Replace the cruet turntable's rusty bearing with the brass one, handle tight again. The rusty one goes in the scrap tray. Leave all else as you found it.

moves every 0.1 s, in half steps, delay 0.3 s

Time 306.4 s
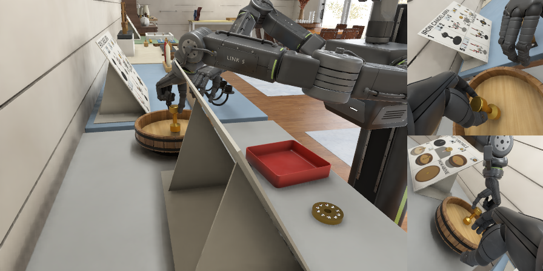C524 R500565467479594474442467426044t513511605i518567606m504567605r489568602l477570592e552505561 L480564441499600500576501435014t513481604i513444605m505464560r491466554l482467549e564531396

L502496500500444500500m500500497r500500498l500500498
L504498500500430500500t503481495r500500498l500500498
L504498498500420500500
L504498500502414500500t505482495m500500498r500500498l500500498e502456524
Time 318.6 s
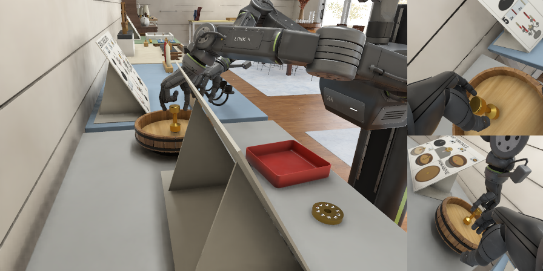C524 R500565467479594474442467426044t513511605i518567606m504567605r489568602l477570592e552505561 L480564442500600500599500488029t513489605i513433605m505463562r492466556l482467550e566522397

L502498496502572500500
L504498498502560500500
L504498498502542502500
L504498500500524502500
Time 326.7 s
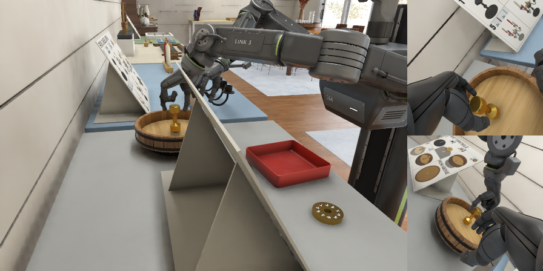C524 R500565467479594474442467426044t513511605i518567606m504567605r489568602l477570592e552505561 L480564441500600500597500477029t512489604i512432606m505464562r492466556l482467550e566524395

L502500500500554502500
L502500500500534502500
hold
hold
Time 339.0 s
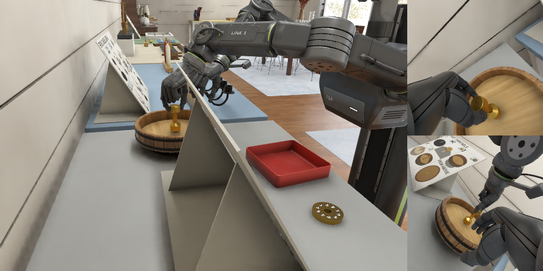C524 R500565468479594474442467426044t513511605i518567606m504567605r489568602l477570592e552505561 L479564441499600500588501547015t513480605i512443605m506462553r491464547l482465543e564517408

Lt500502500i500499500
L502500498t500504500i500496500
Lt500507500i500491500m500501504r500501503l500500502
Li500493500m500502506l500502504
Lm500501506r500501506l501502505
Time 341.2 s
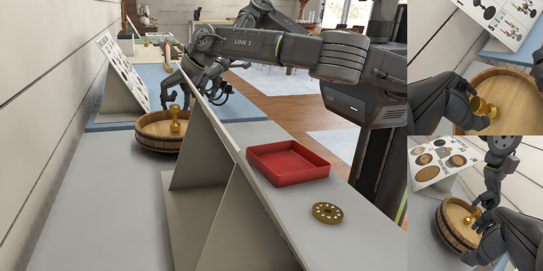C524 R500565467479594474442467426044t513511605i518567606m504567605r489568602l477570592e552505561 L480564441500600500595500468028t513489605i513432606m505464562r491467556l482467550e566525395

L502498500500540502500
L502500500500522500500
hold
hold
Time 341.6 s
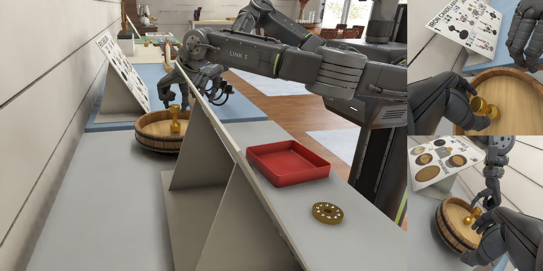C524 R500565467479594474442467426044t513511605i518567606m504567605r489568602l477570592e552505561 L480563441500600501579501439028t513489605i513432606m505464562r491467556l482467550e564530396

hold
hold
Lt500496500i500504500
Lt500495500
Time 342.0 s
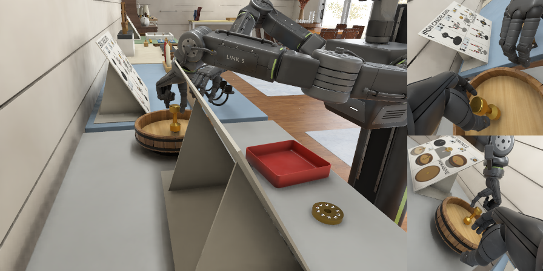C524 R500565467479594474442467426044t513511605i518567606m504567605r489568602l477570592e552505561 L480564441500600501575500434028t513489605i513433606m505464562r491467556l482467550e564531397

Lt500495500i500505500
Lt500495500i500506500
L504498498t499496500i499506500
Lt499495500i499507500
Lt500495500i500507500
Lt500498499i500504499
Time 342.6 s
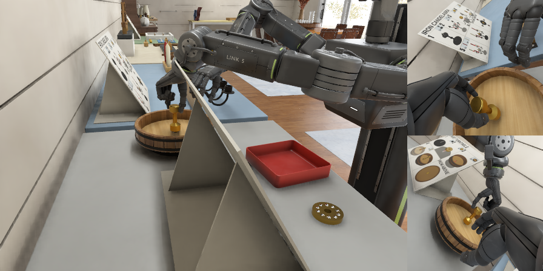C524 R500565467479594474442467426044t513511605i518567606m504567605r489568602l477570592e552505561 L480564441500600501576500434019t513483605i513439606m505464562r491467556l482467550e564531396

Lt501492498i502511497m500500499r500500499
Lt501485496i502517494m500500497r500500497l500500498
L504498500500494500500t502481495i503520493
L504498500500482500500t501481495m500500497l501500498
L504498498500464500500i503518494m500500497r500500498l501500498e508480490
L504498498500448500500r500500498
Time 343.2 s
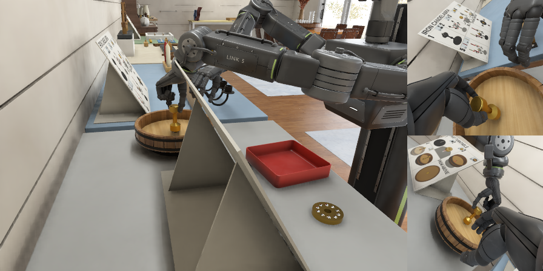C524 R500565468479594474442467426044t513511605i518567606m504567605r489568602l477570592e552505561 L480564441500600501576500435014t513481604i512444605m505463560r492467554l482467549e564531396

L502498498500434502500t503482495m500500497r500500498l500500498
L504498498500422502500
L504498498500414500500m500500498r500500498l500500498
L504498498500410500500i503519494m500500498r500500498e498458536
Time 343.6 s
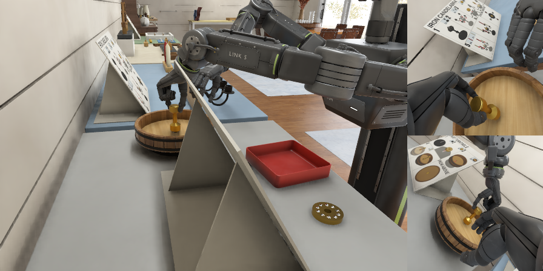C524 R500565468479594474442467426044t513511605i518567606m504567605r489568602l477570592e552505561 L480564441500600500590500456014t511480604i513444605m505463557r492467551l483467546e565527394

L504498498500410500500
L504498500500414502500
L504498498500422502500m500499499r500499499l500499499
L504498498500434502500
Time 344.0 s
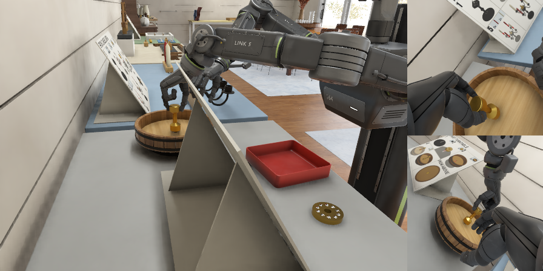C524 R500565468479594474442467426044t513511605i518567606m504567605r489568602l477570592e552505561 L480564441500600500600500497014t512480604i513443606m505463554r492467549l482467544e566520398

L502496498498450500500
L502492500498470500500
L504490500
Lt503483495r500499499l500499500
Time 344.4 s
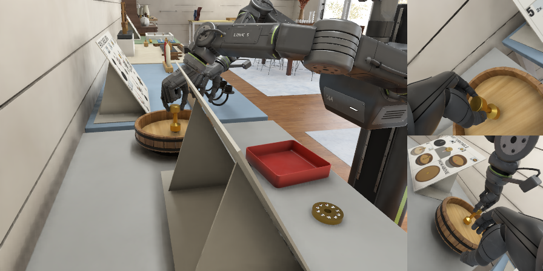C524 R500565467479594474442467426044t513511605i518567606m504567605r489568602l477570592e552505561 L479564441499600501591501542014t512480604i513443606m505462553r492466548l482466543e564518406

hold
L504496500
hold
hold
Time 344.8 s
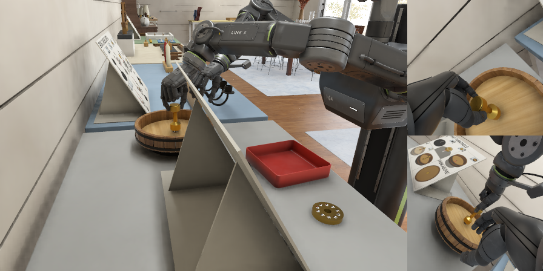C524 R500565468479594474442467426044t513511605i518567606m504567605r489568602l477570592e552505561 L479563441499600500588501547014t513480604i513444606m505462553r492466548l482466543e564517408

L502488500t501482495r499499499l500499499
L502478500e502490512
L502468500
L504462500e506478516
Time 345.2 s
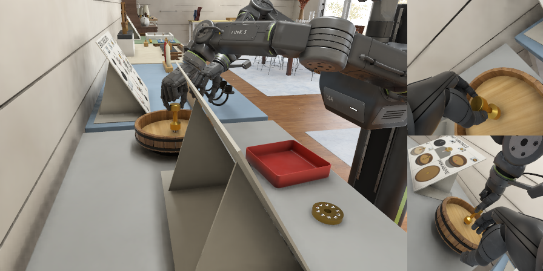C524 R500565468479594474442467426044t513511605i518567606m504567605r489568602l477570592e552505561 L479563441499600500588501547014t514480604i513444606m505462553r492465547l482465543e564517408

L506458498500502500500
L510456498500504500500e510472506
L516458498502510498500
L526462500502514498500
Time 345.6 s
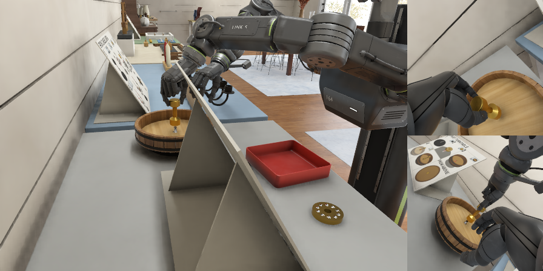C524 R500565468479594474442467426044t513511605i518567606m504567605r489568602l477570592e552505561 L479558441499600500588501547014t513480604i513444606m505462553r491464547l482464542e565514410

L534476502502518500500
L540486504500520500500
L548492502500522500500
L554494500500524500500
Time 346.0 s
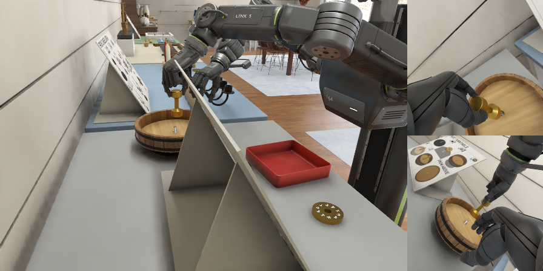C524 R500565468479594474442467426044t513511605i518567606m504567605r489568602l477570592e552505561 L483552442500600500591500541014t513480604i513444606m505462553r491464547l482464542e567510407

L562496502500526500500e530484444
L568498502500528500500
L572502502500528498500
L574502500502530498500
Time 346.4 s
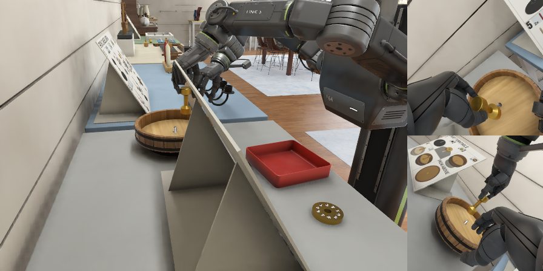C524 R500565468479594474442467426044t513511605i518567606m504567605r489568602l477570592e552505561 L489551442499600500595501530014t513480604i513444606m505462553r491464547l482464542e572507398

L576502500502530498500e538496444
L578502500500530498500
L574504502500528498500
L568504502500526498500
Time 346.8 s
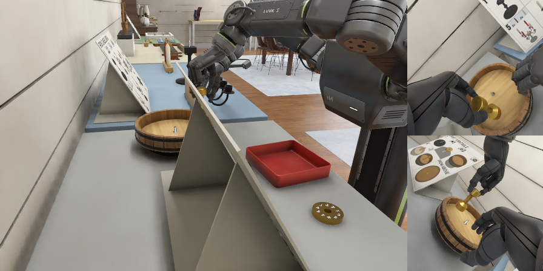C524 R500565467479594474442467426044t513511605i518567606m504567605r489568602l477570592e552505561 L501552442499600500599501514014t513480604i513444606m505462553r491464547l482464542e577505388

L562504502500524498500
L556506502500522498500
L552512502500520500500
L548522502500520500500
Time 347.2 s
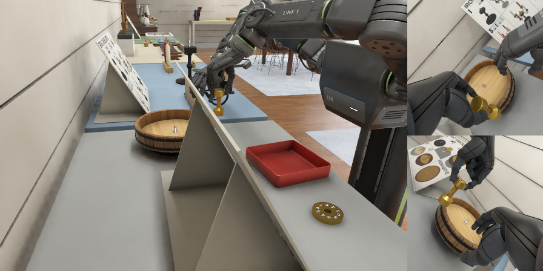C524 R501565467479594474442467426044t513511605i518567606m504567605r489568602l477570592e552505561 L512553442500600500600500498014t513480604i513444606m505462553r491464547l482464542e583505380

L542532504502518500500
L534540504502514498500
L524544502500510498500
L516544500
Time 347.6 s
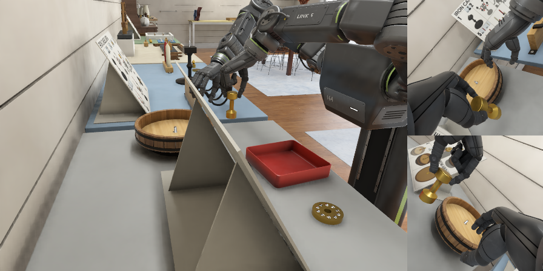C524 R500565467479594474442467426044t513511605i518567606m504567605r489568602l477570592e552505561 L520555442499600500599501487014t513480604i513444606m505462553r491464547l482464542e586508375

L510544500t500482495
L506542500
L504538502
L504536502
